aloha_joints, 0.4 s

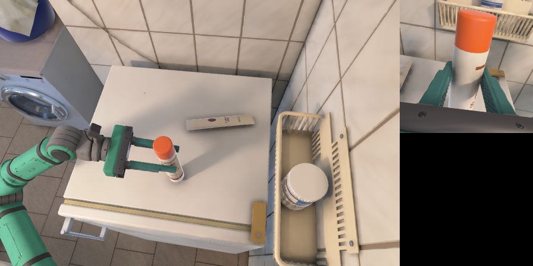R joints -53 89 53 121 -128 -47 -164, 490 -230 1406, 6 -97 -24, -100 -6 0, 47. Camera 268 -372 2056, 42 11 -90, 15 -99 -6
[-0.933, 1.551, 0.925, 2.115, -2.238, -0.822, -2.869, 0.37]

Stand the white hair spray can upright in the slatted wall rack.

[-0.851, 1.683, 0.825, 1.939, -2.325, -0.895, -2.884, 0.29]
